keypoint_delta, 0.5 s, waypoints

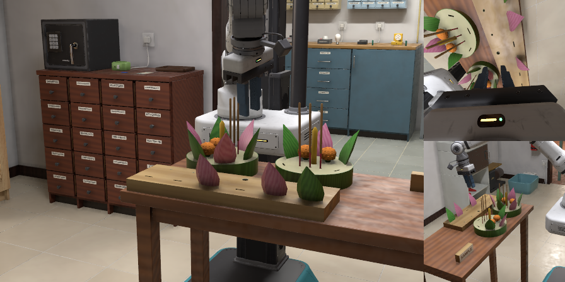R 78 192 1108, 4 97 23, -64 20 -74, 28. Base. Camera 388, 0 23 97, 100 1 0

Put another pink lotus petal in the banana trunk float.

R382572451515486524537499514 B500500500
